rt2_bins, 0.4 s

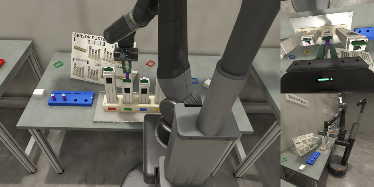R 355 218 278, -1 -1 -100, 1 100 -1, 17. Base. Camera -431 152 926, 70 0 -72, 2 -100 2

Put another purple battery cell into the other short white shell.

0 128 129 108 128 128 128 235 128 128 128
